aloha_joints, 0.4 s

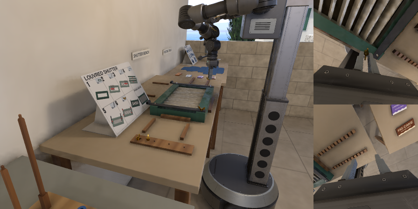R joints 96 75 -111 120 -76 -6 -29, 371 -473 239, 0 0 -100, -29 -96 0, 54. L joints 81 -7 -119 118 -69 -21 52, 291 20 139, 0 0 -100, 30 -95 0, 14. Torso joints 944. Base. Camera 189 1357 446, 32 -87 -37, -94 -34 0
[1.419, -0.130, -2.075, 2.066, -1.209, -0.360, 0.907, 0.12, 1.679, 1.309, -1.930, 2.100, -1.331, -0.105, -0.502, 0.49, 0.944, 0.000, 0.000, 0.000]

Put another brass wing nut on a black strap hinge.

[1.374, -0.275, -2.064, 1.889, -1.200, -0.314, 0.836, 0.00, 1.678, 1.306, -1.930, 2.100, -1.331, -0.104, -0.499, 0.49, 0.944, 0.000, 0.000, 0.000]
